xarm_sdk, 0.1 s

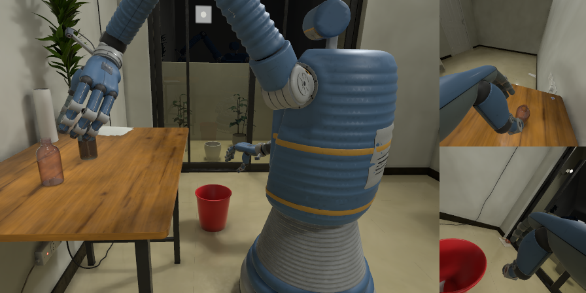R 696 -312 410, 50 1 -86, 86 2 50, 80, tips 26 22 198, 37 127 200, 7 128 200, -22 129 194. L 403 792 917, 14 55 -82, 97 -25 0, 87, tips 27 -19 198, 37 -131 200, 7 -132 200, -22 -132 194. Camera -422 1088 1100, 63 -71 -30, -74 -67 2
right.set_servo_cartesian([696.1, -312.0, 410.5, 149.7, -0.2, 91.1])
right.set_gripper_position(444)
right.move_thumb(26.3, 21.5, 198.0)
right.move_index(36.9, 127.5, 200.2)
right.move_middle(7.4, 127.9, 199.8)
right.move_ring(-21.9, 128.5, 193.9)
left.set_servo_cartesian([402.5, 791.9, 917.0, 179.8, -34.9, 75.8])
left.set_gripper_position(480)
left.move_thumb(26.7, -18.6, 198.1)
left.move_index(36.8, -131.2, 199.7)
left.move_middle(7.0, -131.5, 199.6)
left.move_ring(-21.8, -131.9, 193.7)

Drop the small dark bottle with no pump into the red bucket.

right.set_servo_cartesian([675.9, -376.8, 436.1, 149.8, -0.2, 86.6])
right.move_thumb(26.1, 21.6, 198.0)
right.move_middle(6.9, 128.2, 200.1)
right.move_ring(-22.2, 129.2, 193.4)
left.set_servo_cartesian([406.1, 808.7, 888.2, 180.2, -33.8, 76.1])
left.set_gripper_position(482)
left.move_thumb(26.7, -18.3, 198.1)
left.move_index(36.8, -131.4, 199.7)
left.move_middle(7.2, -131.6, 199.6)
left.move_ring(-21.9, -131.6, 193.6)
